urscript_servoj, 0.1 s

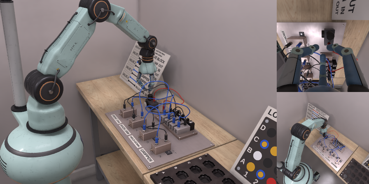R joints -4 34 92 0 49 43, 542 37 132, 0 0 -100, 77 -64 0, 26, tips 0 -21 146, 18 11 146, -19 11 146. Torso joints 318. Camera -279 -1015 755, 53 73 -44, 81 -59 -2
servoj([-0.0673, 0.5949, 1.6063, -0.0048, 0.8628, 0.7582])
rq_move(209)
set_thumb([0.000, -0.021, 0.146])
set_index([0.018, 0.011, 0.146])
set_middle([-0.019, 0.011, 0.146])
set_torso([0.318])

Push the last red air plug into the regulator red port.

servoj([-0.0841, 0.5524, 1.6311, -0.0049, 0.8841, 0.7745])
set_thumb([0.000, -0.020, 0.146])
set_index([0.018, 0.011, 0.147])
set_middle([-0.018, 0.010, 0.146])
